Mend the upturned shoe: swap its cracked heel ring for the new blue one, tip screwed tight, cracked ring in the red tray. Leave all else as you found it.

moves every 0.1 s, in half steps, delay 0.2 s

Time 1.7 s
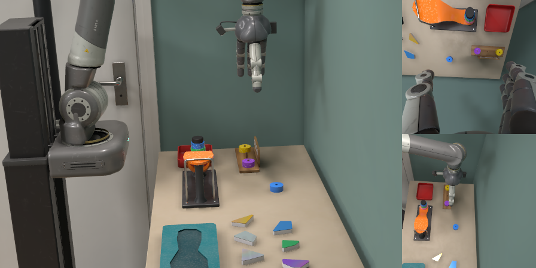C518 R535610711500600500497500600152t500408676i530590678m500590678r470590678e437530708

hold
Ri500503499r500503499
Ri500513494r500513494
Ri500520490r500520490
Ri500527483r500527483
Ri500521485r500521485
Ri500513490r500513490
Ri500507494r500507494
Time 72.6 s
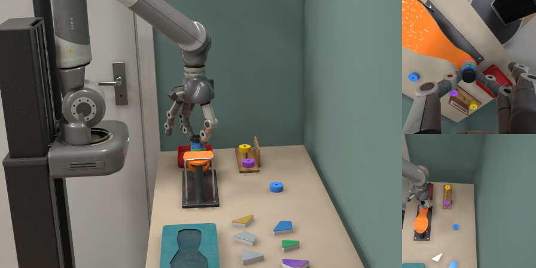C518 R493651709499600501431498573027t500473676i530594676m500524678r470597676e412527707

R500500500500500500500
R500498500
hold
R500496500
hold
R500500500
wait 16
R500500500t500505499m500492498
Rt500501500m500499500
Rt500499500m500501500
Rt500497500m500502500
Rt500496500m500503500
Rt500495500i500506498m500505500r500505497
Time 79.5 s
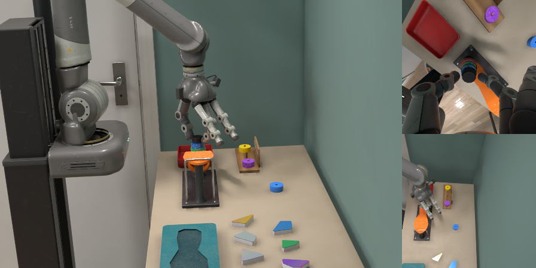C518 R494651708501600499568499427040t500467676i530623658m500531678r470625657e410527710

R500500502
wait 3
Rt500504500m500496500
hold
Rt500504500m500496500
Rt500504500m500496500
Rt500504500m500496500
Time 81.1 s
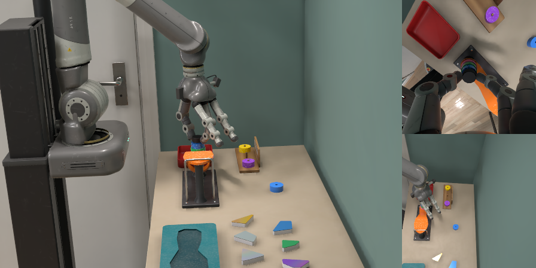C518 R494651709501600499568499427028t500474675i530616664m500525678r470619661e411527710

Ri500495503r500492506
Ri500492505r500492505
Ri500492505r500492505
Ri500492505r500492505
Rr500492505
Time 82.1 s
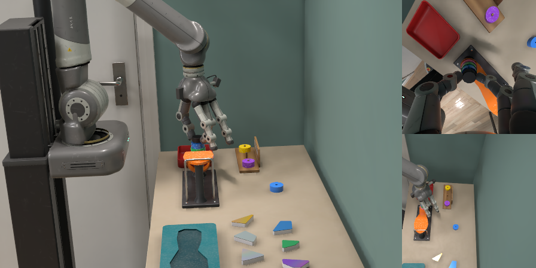C518 R494651709501600499568499427028t500474675i530601674m500525678r470597675e411527710

R500500500500432500500
R498500500500422500500
R500498498500422500500
R500498500500422500500
R500500500500422500500
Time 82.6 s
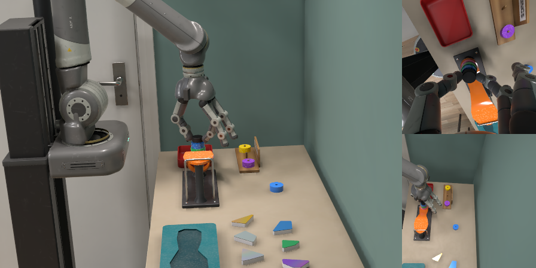C518 R494651709501600500597498478028t500474675i530601674m500525678r470595676e410527710

R500500500500422500500
R500498498500422500500
R500498500500422500500
R500500500500422500500
R500500500500422500500
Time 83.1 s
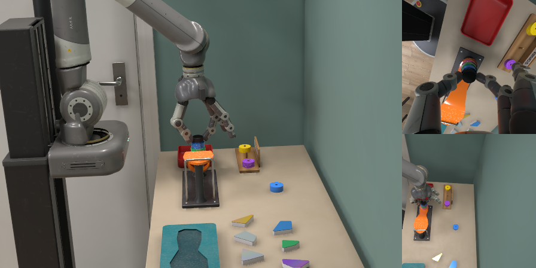C518 R494651709501600501587498550028t500474675i530601674m500525678r470595676e410527709

R500498500500422500500
R500498500500422500500
R500500500500422500500
R500500500500424500500
R500498500500424500500
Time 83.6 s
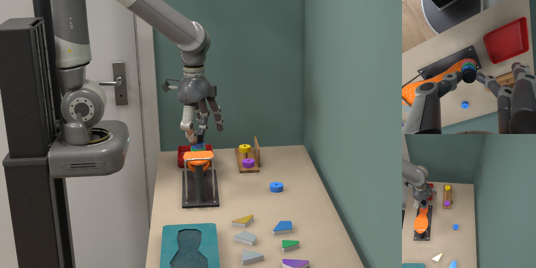C518 R493651709501600502529498596028t500474675i530601674m500525678r470595676e411527708

R500498500500422500500
R500500500500422500500
R500500500500422498500
R500498500500422498500
R500498500500434500500
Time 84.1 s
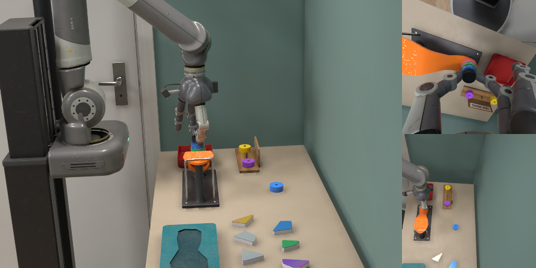C518 R493651709500600502456498590028t500474675i530601674m500525678r470595676e412527707

R500500500500466500500
hold
R500498500500500500500
R500500500
hold
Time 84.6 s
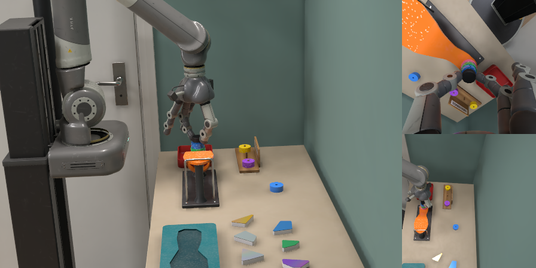C518 R493651709499600502431498573028t500473675i530601674m500525678r470595676e412527707

hold
R500498500
hold
R500496500
hold
R500500500
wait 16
R500500500t500504499m500493498
Rt500501500m500499500
Rt500499500m500501500
Rt500497500m500503500
Rt500496500m500503500
Rm500503500
Ri500508495r500510495
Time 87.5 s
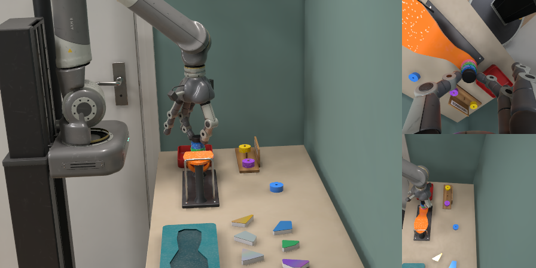C518 R493651709499600502432498573034t500471676i530601674m500528678r470595676e412527707

Rt500498500i500514491r500519489
Ri500514491m500501500r500520488
Ri500513490r500518488
Ri500510492r500511492
Ri500508493r500507494
hold
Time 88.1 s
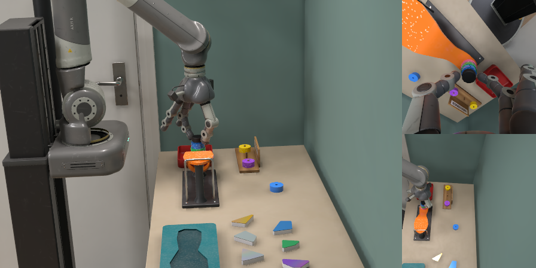C518 R493651709499600502432498573039t500468676i530618663m500530678r470619662e412527707

Rr500503498
R500500500500512500500
R500500500500536500500i500501499
R500500500500554500500
R500500500500560500500
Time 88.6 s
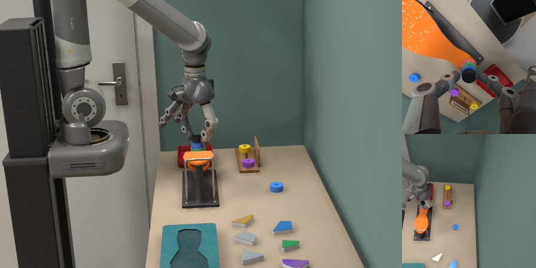C518 R493651709499600502437498578039t500468676i530624658m500530678r470625657e412527707

R500500500500560500500
R498500500500560500500
R498500500500560500500
R500498500500560500500
R500500502500560500500
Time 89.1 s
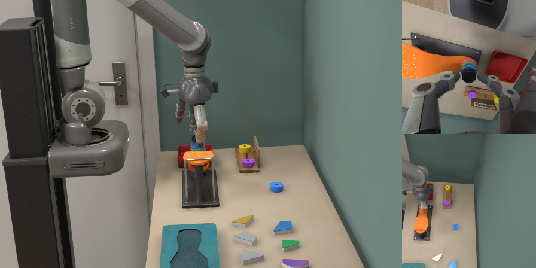C518 R493651709500600502490498599039t500468676i530625657m500530678r470625657e411527707

R500500500500560500500
R500500500500560500500
R500500500502560500500
R500500500502560500500
R500500500500560500500
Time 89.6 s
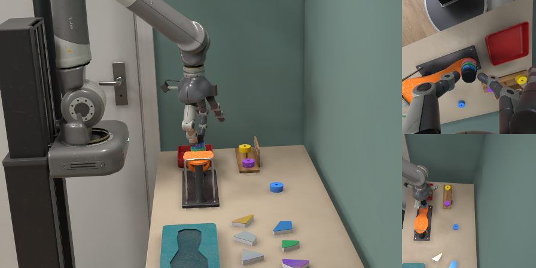C518 R494651709501600501541499591039t500468676i530625657m500530678r470625657e411527708

R500500500500560500500
R498500500500560500500
R498500500500560500500
R500500500500558500500
R500500500500558502500
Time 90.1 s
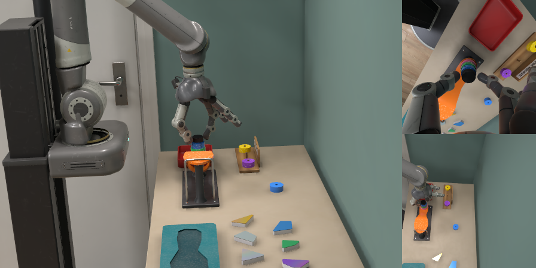C518 R494651709502600501588498548039t500468676i530625657m500530678r470625657e410527709

R500500500500560500500
R500500500500560500500
R500498500500560500500
R500500500500560500500
R500500502500560500500
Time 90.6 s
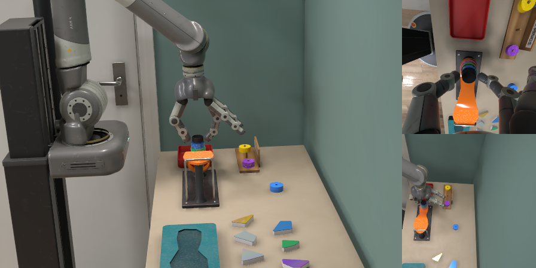C518 R494651709502600500600498499039t500468676i530625657m500530678r470625657e410527709

R500500500500560500500
R500500498500560500500
R500500500500560500500
R500500500500548500500
R500500500500524500500
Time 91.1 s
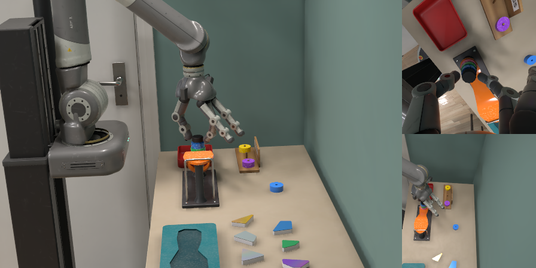C518 R494651709501600499579499439039t500468676i530625657m500530678r470625657e411527710

hold
hold
hold
hold
hold
hold
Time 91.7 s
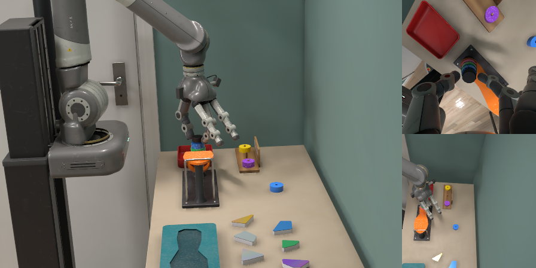C518 R494651709501600499568499427039t500468676i530625657m500530678r470625657e411527710

Rt500505500m500495500
hold
Rt500505500m500495500
Rt500505500m500495500
Rt500502500m500500499
Rt500503499i500499501m500495498r500499501
Rt500505498i500494505m500491497r500495504
Rt500507497i500493506m500487496r500493506
Ri500492506r500492506
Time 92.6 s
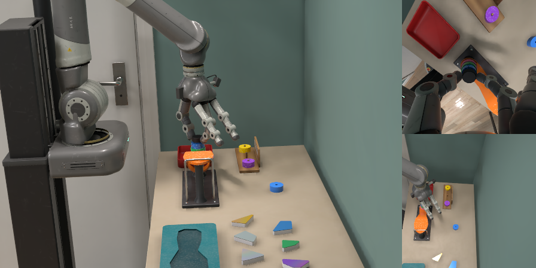C518 R494651709501600499568499427029t500473676i530624657m500526678r470624658e411527710

Rt500507498i500492506r500492506
Ri500492506r500492506
Ri500492505r500492505
Ri500492505r500492505
Ri500492505r500492505
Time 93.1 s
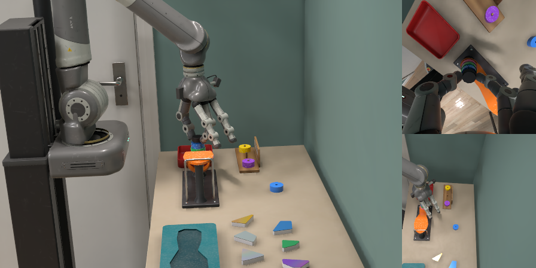C518 R494651709501600499568499427028t500474675i530610668m500525678r470611668e411527710

Ri500492505r500492505
Ri500492504r500492505
hold
Ri500495502r500497501
hold
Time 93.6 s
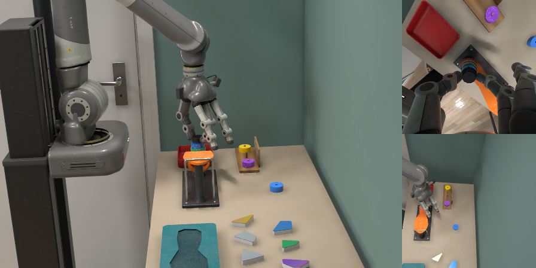C518 R494651709501600499568499427028t500474675i530598675m500525678r470598675e411527710

hold
R500498500500484500500i500498501r500497501
R500498500500454500500
R500500500500430500500
R498500500500422500500
R500498500500422500500
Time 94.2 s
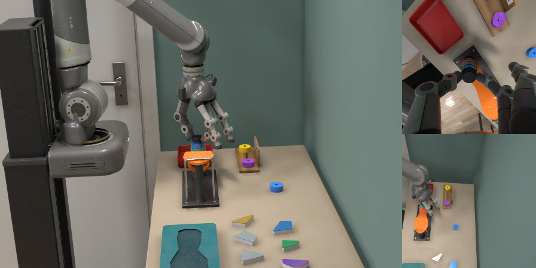C518 R494651709501600499587499451028t500474676i530595676m500525678r470595676e411527710

R500498500500422500500
R500500500500422500500
R500500500500422500500
R500498500500422500500
R500498500500422500500
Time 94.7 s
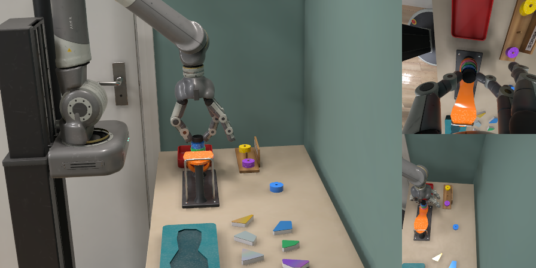C518 R494651709502600500597498524028t500474676i530595676m500525678r470595676e410527709

R500500500500424500500
R500500500500422500500
R500498500500422500500
R500498500500422500500
R500500500500424500500
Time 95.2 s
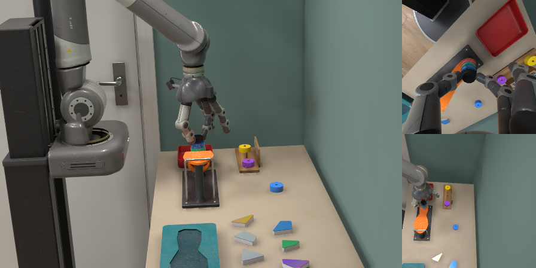C518 R494651709501600501555498584028t500473676i530595676m500524678r470595676e411527708

R500500500500424500500
R500498500500422500500
R500498500500422500500
R500500500500422500500
R500500500500422500500
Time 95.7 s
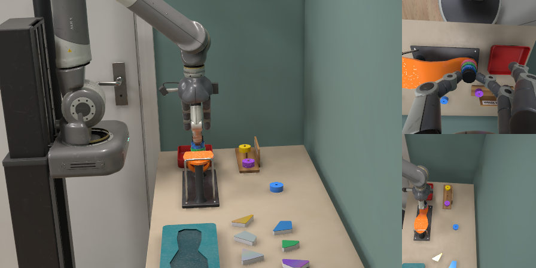C518 R493651709500600502484498599028t500473676i530595676m500524678r470595676e411527707

R500498500500422500500
R500498500500438500500
R500500500500470500500
R500500500500492500500
hold
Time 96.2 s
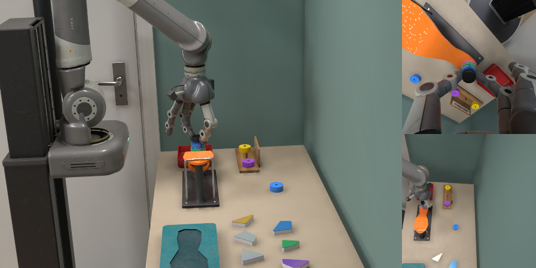C518 R493651709499600502432498573028t500473676i530595676m500524678r470595676e412527707

hold
R500500500500500500500
R500498500
hold
hold
R500496498
hold
R500500500
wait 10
R500500498
hold
hold
hold
hold
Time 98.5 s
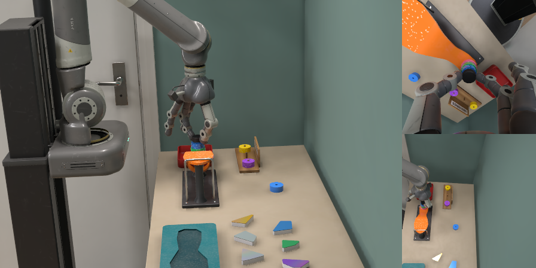C518 R493651709499600502432498573029t500473676i530595676m500526678r470595676e412527707

hold
Rt500504499m500493498
Rt500501500m500499500
Rt500499500m500501500
Rt500497500m500502500
Rt500496500m500503500
Rt500496500m500503500
Ri500504498r500504498
Rt500498500i500515492r500516492
Ri500520489r500517491
Ri500519488r500516490
Ri500515489r500513490
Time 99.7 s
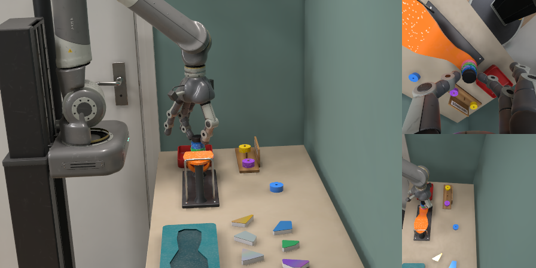C518 R493651708499600502432498573038t500468676i530604672m500530678r470605672e412527707

Ri500510492r500512490
Ri500506495r500509493
hold
Rt500505500i500502498m500495500
hold
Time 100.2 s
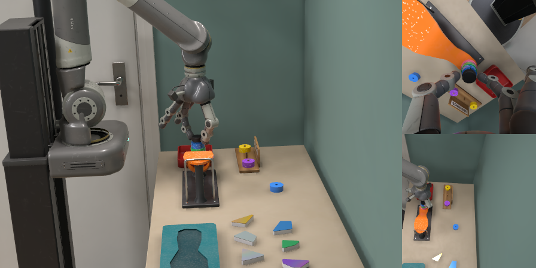C518 R493651708499600502432498573039t500468676i530623658m500530678r470624657e412527707

Rt500505500m500495500
Rt500505500m500499500
Rt500505500
Rt500502499i500499501m500495498
Rt500505498i500494505m500490497r500497503
Rt500507497i500493506m500486496r500492507
Ri500492506r500491508
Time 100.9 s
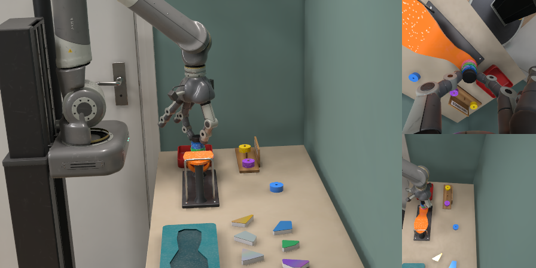C518 R493651708499600502432498573029t500474676i530624657m500526678r470624657e412527707

Ri500492506r500491507
Rt500507498i500492506r500492506
Ri500492505r500493505
Ri500492505r500494504
Ri500492505
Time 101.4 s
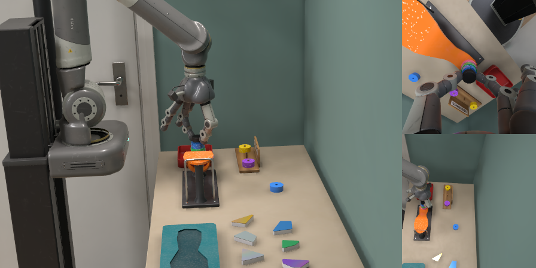C518 R493651709499600502432498573028t500474676i530612667m500525678r470612667e412527707

Ri500492505r500497502
Ri500492504r500496502
Ri500493504
Ri500494503
Rr500496502
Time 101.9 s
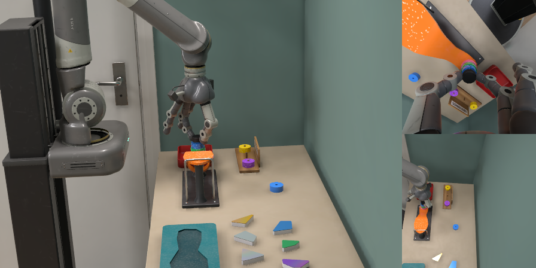C518 R493651709499600502432498573028t500474676i530601674m500525678r470606671e412527707

hold
Rr500496502
R500500500t500506498m500490497
Rt500502499m500496499r500501500
Rt500499500m500501500r500502499
Rt500498500m500502500
Rt500497500m500503500
Rt500496500m500503500
Ri500502499r500502499
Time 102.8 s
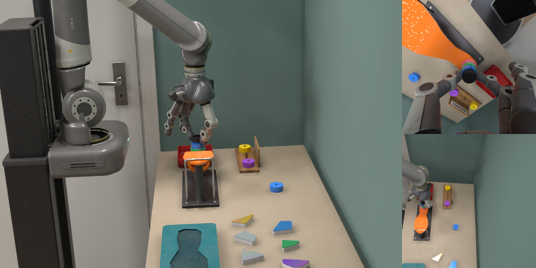C518 R493651709499600502432498573035t500471676i530595676m500528678r470601674e412527707

Ri500515491r500512492
Ri500520488r500515490
Rt500499500r500515489
Ri500513491r500512491
Ri500510492r500509493
Ri500509493
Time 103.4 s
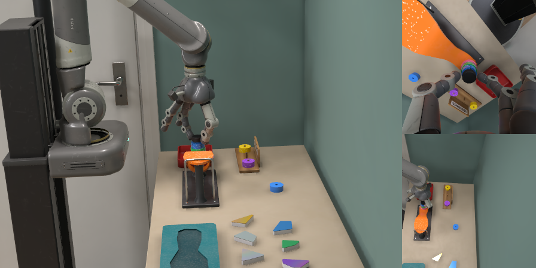C518 R493651709499600502432498573038t500468676i530616664m500530678r470619662e412527707

hold
R500500500500502500500r500501499
R500500500500524500500
R500500500500548500500
R500500500500558500500
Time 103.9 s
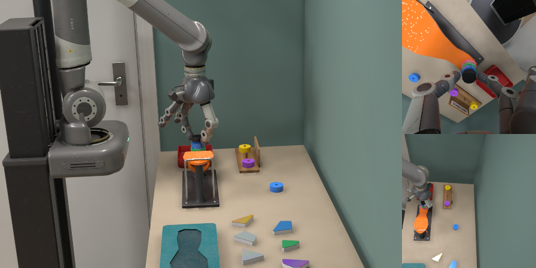C518 R493651709499600502437498578038t500468676i530625657m500530678r470624657e412527707

R500500500498560500500
R500500498498560502500
R500500500500560502500
R500500500500560500500
R498498500500560500500
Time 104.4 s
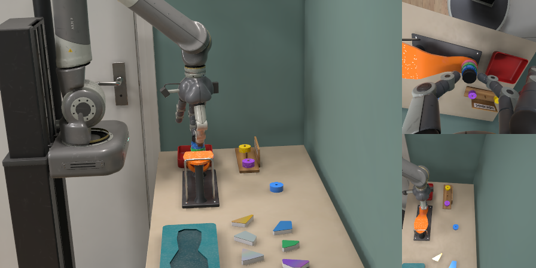C518 R493651709499600501490498599038t500468676i530625657m500530678r470625657e412527707

R500498500500560500500
R500500500498560500500
R500500500498560500500
R500500500500560500500
R500500500500560500500
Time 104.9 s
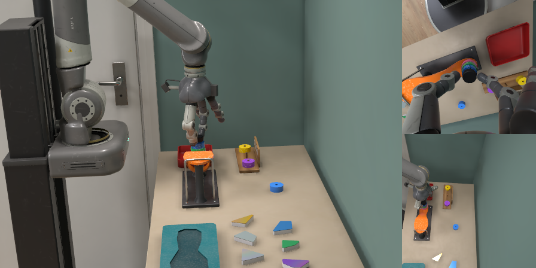C518 R493651709499600501541500591038t500468676i530625657m500530678r470625657e412527708

R500500500500560500500
R500500500500560500500
R500500500500560502500
R500500500500560502500
R500500500498558500500
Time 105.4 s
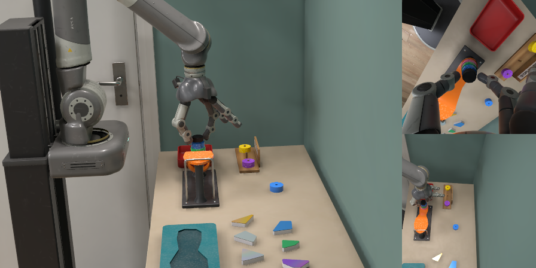C518 R494651709499600501587500549038t500468676i530625657m500530678r470625657e412527708

R498500500498558500500
R500500500500560500500
R500500500500560500500
R500500500500560500500
R500500502500560500500
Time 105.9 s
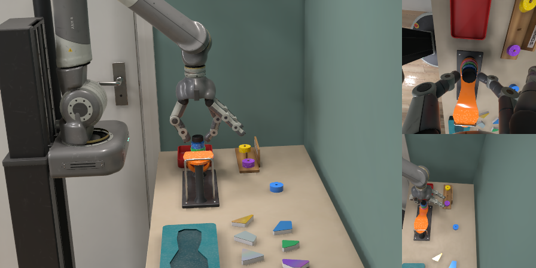C518 R494651708499600500600501493038t500468676i530625657m500530678r470625657e412527709

R500500500498560500500
R500500500498560500500
R500500500500560500500
R500500500500556500500
R500500498500536500500
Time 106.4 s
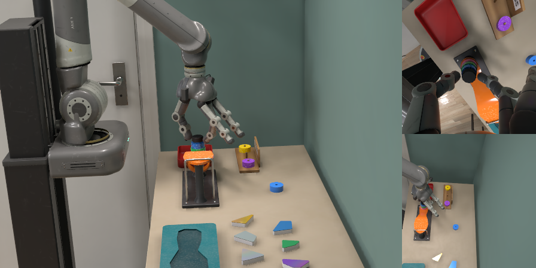C518 R494651708499600500579501439038t500468676i530625657m500530678r470625657e412527709

hold
hold
hold
R500498502
hold
R500500500
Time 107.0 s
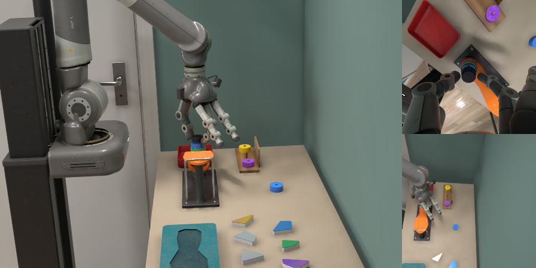C518 R494651708499600500569501427038t500468676i530625657m500530678r470625657e412527710

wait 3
Rt500505500m500495500
hold
Rt500505500m500495500
Rt500501500m500494500
Rm500498499
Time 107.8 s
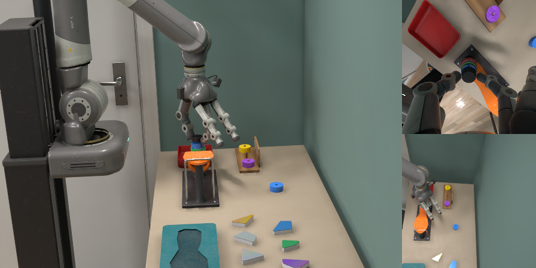C518 R494651708499600500569501427031t500472676i530625657m500526678r470625657e412527710

Rt500504499i500497502m500494498r500497502
Rt500507498i500493506m500489496r500493506
Rt500508498i500493506m500488496r500493506
Rt500508498i500492506m500488496r500492506
Ri500492506r500492506
Ri500492506r500492506
Ri500492505r500492505
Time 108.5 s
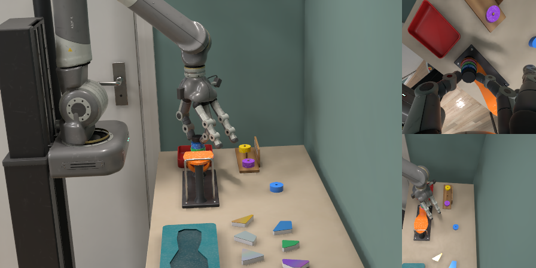C518 R494651708499600500569501427028t500473676i530615665m500524678r470615664e412527710

Ri500492505r500492505
Ri500492505r500492505
Ri500492504r500492505
hold
hold
